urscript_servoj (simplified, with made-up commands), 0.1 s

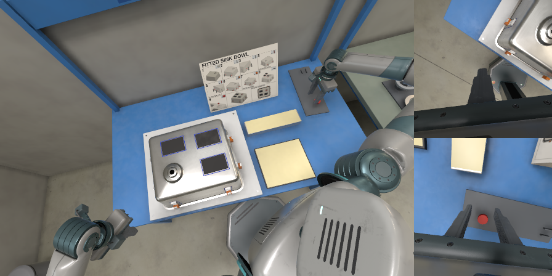R joints 100 94 -119 105 85 -72 -51, 388 -632 75, -1 1 -100, 89 -46 -1, 54. L joints 94 78 -74 132 104 -104 70, 399 399 309, 0 0 -100, 24 -97 0, 0. Torso joints 814. Base. Camera 199 104 1018, 38 -15 -91, -63 -77 -13
right: servoj([1.7513, 1.6469, -2.0845, 1.8354, 1.4779, -1.2566, -0.8919])
right: rq_move(147)
left: servoj([1.6478, 1.3596, -1.2926, 2.3053, 1.8230, -1.8171, 1.2210])
left: rq_move(255)
set_torso([0.814])
set_base([0.000, 0.000, 0.0000])

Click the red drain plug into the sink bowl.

right: servoj([1.7196, 1.6810, -2.0852, 1.7478, 1.4821, -1.2160, -1.0070])
left: servoj([1.6473, 1.3589, -1.2932, 2.3044, 1.8221, -1.8174, 1.2205])
set_base([0.000, 0.000, 0.0004])
